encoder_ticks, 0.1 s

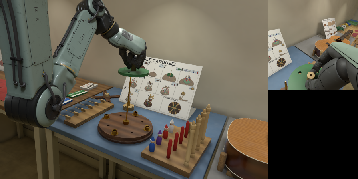R joints -12 -3 137 -34 -97 72, 525 -16 326, 44 14 -89, 39 -92 5, 4, tips 20 41 149, 21 73 150, 8 54 76, -14 51 68. Torso joints 780. Base. Camera -221 -413 527, 84 43 -34, 48 -87 7
1913,2011,3609,1660,940,2866,4,20,41,149,21,73,150,8,54,76,-14,51,68,780,0,0,2048

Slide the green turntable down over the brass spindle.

1911,2016,3604,1661,939,2867,0,22,52,145,23,61,146,8,53,77,-14,51,68,780,0,0,2048
